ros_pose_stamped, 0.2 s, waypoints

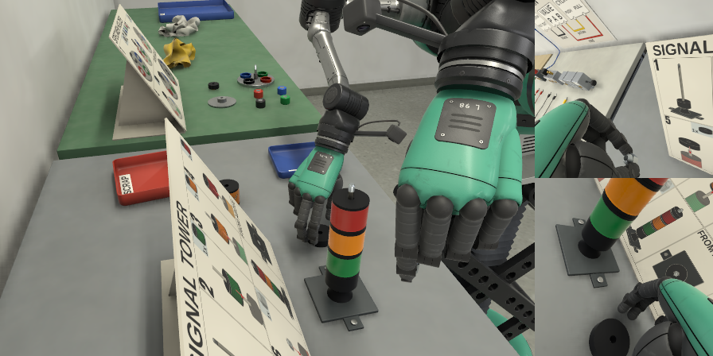R 430 158 30, -1 -1 -100, 67 74 -1, 62, tips 15 8 124, 23 85 125, 7 85 125, -10 40 66, -21 39 59. L 457 512 272, 1 0 -100, -56 -83 -1, 1, tips 16 -35 124, 16 -58 125, 6 -45 63, -10 -43 56, -22 -42 51. Base. Camera 614 761 518, -13 -84 -53, -99 15 -1
right_pose: {position: {x: 0.4296, y: 0.1580, z: 0.0304}, orientation: {x: -0.359, y: -0.933, z: 0.004, w: 0.002}}
right_gripper: {position: 0.0622}
right_thumb: {thumb_x: 0.0149, thumb_y: 0.0079, thumb_z: 0.1244}
right_index: {index_x: 0.0234, index_y: 0.0851, index_z: 0.1255}
right_middle: {middle_x: 0.0066, middle_y: 0.0850, middle_z: 0.1254}
right_ring: {ring_x: -0.0096, ring_y: 0.0400, ring_z: 0.0659}
right_little: {little_x: -0.0214, little_y: 0.0392, little_z: 0.0591}
left_pose: {position: {x: 0.4572, y: 0.5122, z: 0.2718}, orientation: {x: -0.955, y: 0.295, z: -0.003, w: 0.002}}
left_gripper: {position: 0.0014}
left_thumb: {thumb_x: 0.0158, thumb_y: -0.0354, thumb_z: 0.1244}
left_index: {index_x: 0.0165, index_y: -0.0585, index_z: 0.1252}
left_middle: {middle_x: 0.0064, middle_y: -0.0453, middle_z: 0.0629}
left_ring: {ring_x: -0.0103, ring_y: -0.0429, ring_z: 0.0561}
left_little: {little_x: -0.0219, little_y: -0.0417, little_z: 0.0513}
base: {forward: 0.0000, left: 0.0000, turn_left: 0.000}

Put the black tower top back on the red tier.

right_pose: {position: {x: 0.4295, y: 0.1580, z: 0.0155}, orientation: {x: -0.359, y: -0.933, z: 0.003, w: 0.001}}
right_gripper: {position: 0.0559}
right_thumb: {thumb_x: 0.0149, thumb_y: 0.0110, thumb_z: 0.1244}
right_index: {index_x: 0.0234, index_y: 0.0849, index_z: 0.1255}
right_middle: {middle_x: 0.0066, middle_y: 0.0833, middle_z: 0.1254}
right_ring: {ring_x: -0.0096, ring_y: 0.0401, ring_z: 0.0655}
right_little: {little_x: -0.0212, little_y: 0.0392, little_z: 0.0591}
left_pose: {position: {x: 0.4570, y: 0.5123, z: 0.2720}, orientation: {x: -0.956, y: 0.295, z: -0.003, w: 0.002}}
left_gripper: {position: 0.0000}
left_thumb: {thumb_x: 0.0164, thumb_y: -0.0458, thumb_z: 0.1213}
left_index: {index_x: 0.0176, index_y: -0.0480, index_z: 0.1216}
left_middle: {middle_x: 0.0064, middle_y: -0.0448, middle_z: 0.0632}
left_ring: {ring_x: -0.0106, ring_y: -0.0425, ring_z: 0.0556}
left_little: {little_x: -0.0212, little_y: -0.0409, little_z: 0.0514}
base: {forward: 0.0001, left: 0.0000, turn_left: 0.000}
